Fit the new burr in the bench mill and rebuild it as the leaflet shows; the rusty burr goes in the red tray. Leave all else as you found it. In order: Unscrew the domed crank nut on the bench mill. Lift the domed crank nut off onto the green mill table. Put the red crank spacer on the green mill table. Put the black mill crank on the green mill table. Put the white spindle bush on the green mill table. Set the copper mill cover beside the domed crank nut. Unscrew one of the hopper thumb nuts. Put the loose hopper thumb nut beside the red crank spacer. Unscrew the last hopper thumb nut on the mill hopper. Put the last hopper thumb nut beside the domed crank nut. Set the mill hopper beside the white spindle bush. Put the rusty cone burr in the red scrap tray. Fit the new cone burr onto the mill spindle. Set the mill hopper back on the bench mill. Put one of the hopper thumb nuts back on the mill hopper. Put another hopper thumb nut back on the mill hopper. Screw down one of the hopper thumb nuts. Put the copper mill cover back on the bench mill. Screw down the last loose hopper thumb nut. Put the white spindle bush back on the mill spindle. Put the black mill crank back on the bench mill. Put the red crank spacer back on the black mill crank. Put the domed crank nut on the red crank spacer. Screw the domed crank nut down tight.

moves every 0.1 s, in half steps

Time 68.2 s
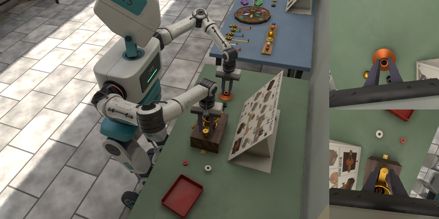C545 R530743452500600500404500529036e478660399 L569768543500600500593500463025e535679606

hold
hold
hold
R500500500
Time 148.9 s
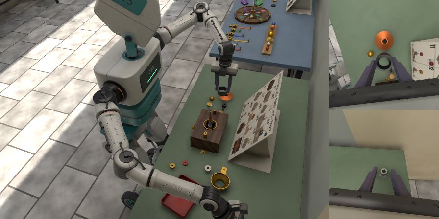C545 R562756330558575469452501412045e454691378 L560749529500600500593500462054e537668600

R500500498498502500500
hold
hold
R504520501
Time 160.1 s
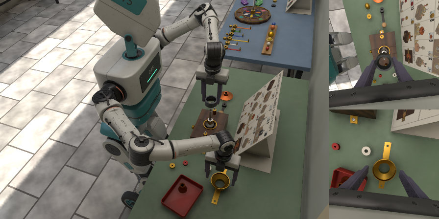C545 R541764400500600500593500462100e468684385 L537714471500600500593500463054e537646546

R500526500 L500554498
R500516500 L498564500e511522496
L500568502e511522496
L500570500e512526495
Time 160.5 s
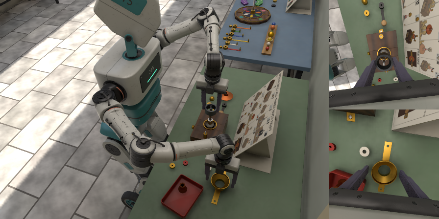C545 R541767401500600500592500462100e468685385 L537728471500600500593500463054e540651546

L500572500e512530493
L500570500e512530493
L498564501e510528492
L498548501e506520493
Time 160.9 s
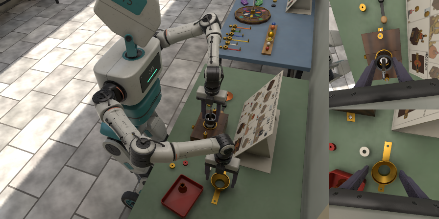C545 R541767401500600500592500462100e468685385 L537743471500600500593500463054e542658544

L500532500e503514495
L500522500e503510497
L500516500
L500508500
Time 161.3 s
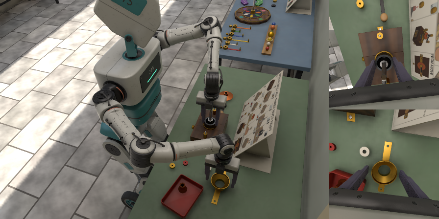C545 R541767401500600500592500462100e468685385 L537749471500600500593500463054e543661543

hold
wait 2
R500500500500500500466 L500502500500500500518
hold
hold
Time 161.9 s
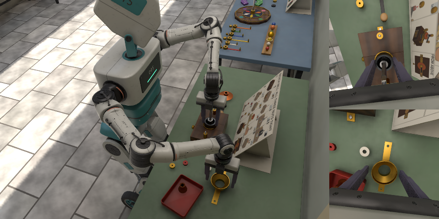C545 R541767401500600500592500462100e468685385 L537749471500600500593500463058e543661543

hold
hold
hold
R500496500 L500496500
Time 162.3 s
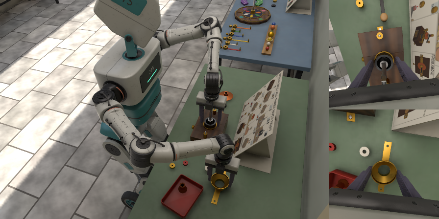C545 R541767401500600500592500462077e468685385 L537750471500600500593500463072e543661543

R500474500 L500476500
R501448506 L500454502
R499426529e500462502 L500442510
R498414553e506456508 L502442525500500500464
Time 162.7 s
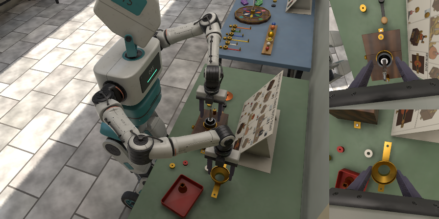C545 R540755405501600500592500462077e468681385 L537740473500600500593500463072e542657545

R496412569e511454513 L506462555
R496414577 L509490584
R496416579 L510506599e502496595
R496416579 L511512603e497500598
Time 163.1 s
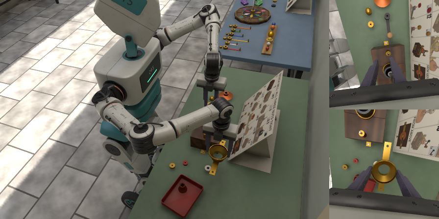C545 R540737421500600500592500462077e471671388 L539737491500600499593499463036e543654562

R496416579 L509522603e496512598
R496416579 L510534599e493522593
R496418579 L509546594e488528586
R497420582 L508556588e487536581
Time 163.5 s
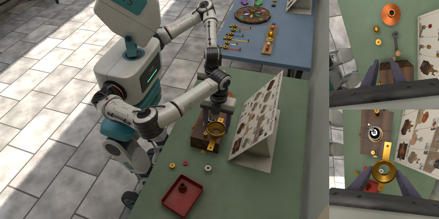C545 R539719439500600500592500462077e476662396 L541746512500600499593500463036e541659583

R495432589 L507564582e486538569
R496446598500498500500 L508566572
R494468603 L504558544
R494486603 L502544519
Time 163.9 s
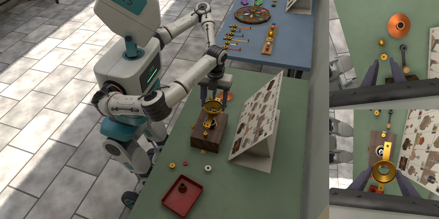C545 R537709461500600499593500463077e483654408 L542759525500600499593500463036e538667596

R495496583 L501524506
R496500559
R499500531
hold
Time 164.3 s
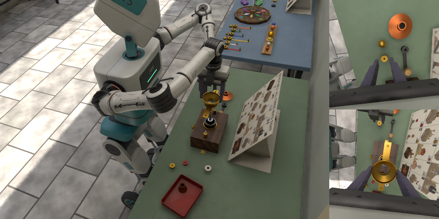C545 R537709472500600500593500463077e487653416 L543761525500600500593500463036e539668596

hold
hold
hold
hold
R500510500 L500518500
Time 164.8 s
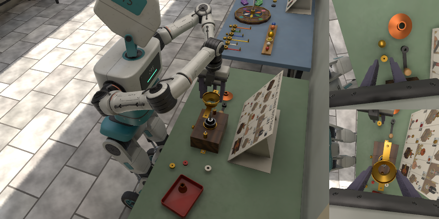C545 R537709471500600500593500463077e487653416 L543761525500600500593500463036e539668596

R501526502 L498536500
R501544502 L500542500
R500558500 L500536500
R500564500e505524489 L500530500
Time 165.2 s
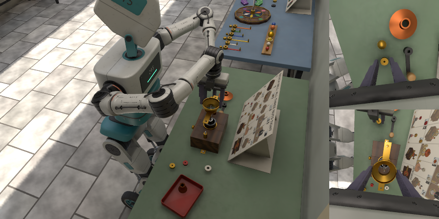C545 R537720472500600500593500463077e488657415 L542770525500600500593500463036e540672594

R500564500e506526491 L500522498500500500500
R500562500e506526493 L500512500
R500556500e505522495
R500538500
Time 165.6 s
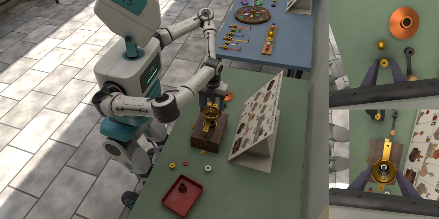C545 R537733472500600500593500463077e490663413 L543772525500600500593500463036e541673593

R498524500
R500518500
R500516500
R500516500
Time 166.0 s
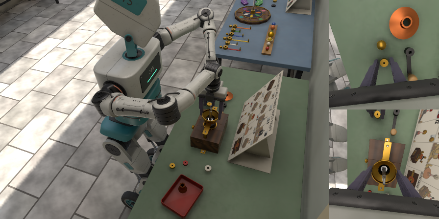C545 R537738472500600500593500463077e490665413 L542772525500600500593500463036e541673593

R500514500
R500508500
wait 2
R500504500500500500519 L500500500500500500477
hold
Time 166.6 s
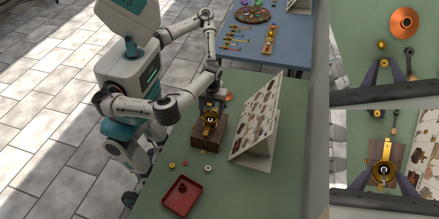C545 R537739472500600500593500463077e491666413 L542772525500600500593500463036e541673593

hold
hold
hold
hold
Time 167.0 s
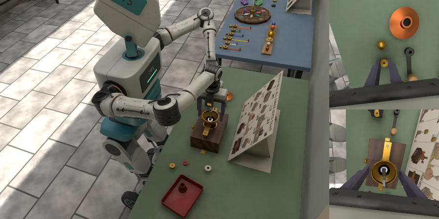C545 R537740472500600500593500463096e491666413 L542772525500600500593500463023e541673593

R500486500 L500486498
R500466500 L500462498
R491456494 L500444490500482500500
R478460480 L501440480500450500500
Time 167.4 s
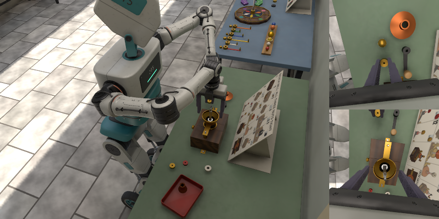C545 R536733471500600500593500463096e490663412 L543763524500600500596500473023e540670594

R462478462500500500460 L503444468500424500500
R445502444500500500460 L505448462502410500500
R434518433500500502460 L503450460501404502500e507468463
R428528430 L504452458500402500500e503462462
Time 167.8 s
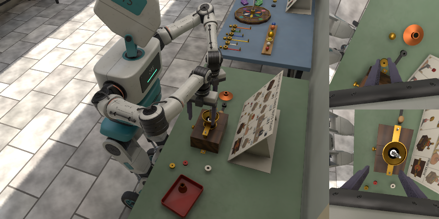C545 R523733458501600500593499463092e480663400 L543752515500600500591500541023e541664588

R428534432 L504452458500402500500e501462461
R429538434500500502460 L504452458500402500500e500466463
R431542434500500502477 L506454456500404500500e499466461
R431544434 L505458454500404500500e496464458
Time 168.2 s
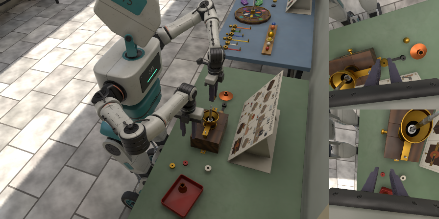C545 R508742444500600500593500463037e465667385 L544741506500600501540500592023e541656579

R431544434 L504462456500402500500e494464457
R433544435 L503468460498402500500e493468461
R437548438 L505472462498404500500e490470463
R440554443 L505476462500404500500e489470460
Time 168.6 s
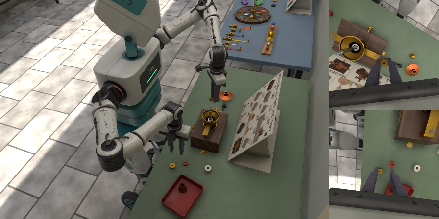C545 R494752430500600500593500463037e445674375 L545735497500600500468500595023e539649570

R455552456 L504478464500412500500
R477546476 L503484470498430500500
R492532492 L502490482498456500500
R499514498 L501496494500480500500
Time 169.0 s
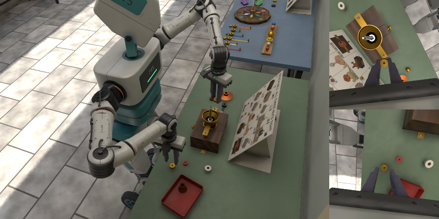C545 R489761425500600500593500463037e436680373 L546732491500600500430500571023e538645564

hold
hold
R500516502 L499514498500476500500
R500534502 L497528495500452500500
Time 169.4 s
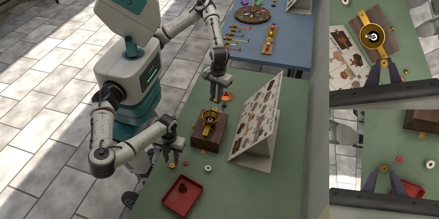C545 R489764425500600500593500463037e437681373 L545734491500600500421500561023e538645563

R500540500 L496532493500448500500e494492480
R500536500 L495530495500454500500
R500528502 L497522497500472498500
R502520500e502502499 L500516500
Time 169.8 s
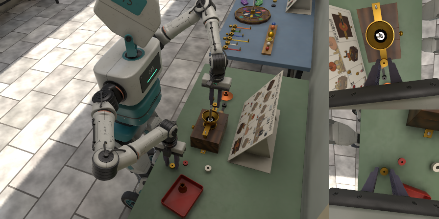C545 R489771425500600500593500463037e438684373 L545739490500600500407500537023e537644559

R500512500e504498501 L500514500
R500504500 L500514502
L500516502
R500500500500500500476 L500516500
